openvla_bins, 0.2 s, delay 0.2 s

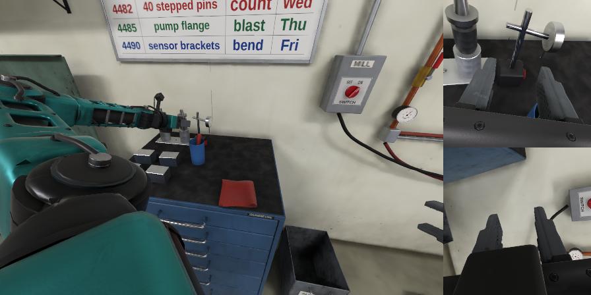R 431 143 335, -24 -20 95, 6 -98 -19, 42. L -177 -112 743, 43 -6 90, 89 19 -41, 50. Camera 468, 0 -86 -51

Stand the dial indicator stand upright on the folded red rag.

128 128 128 128 128 128 113 128 127 129 129 129 130 136
